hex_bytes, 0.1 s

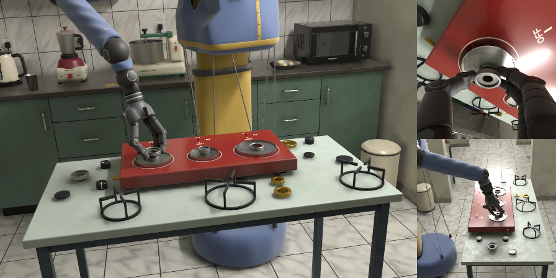R -223 538 1365, 25 94 -23, 59 4 81, 41, tips 0 -32 177, 15 28 177, -15 34 178. Base. Camera 632, -2 34 94, 100 5 0

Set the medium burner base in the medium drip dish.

7FA7FD80F800800800D51800800800800800800800800800800800800
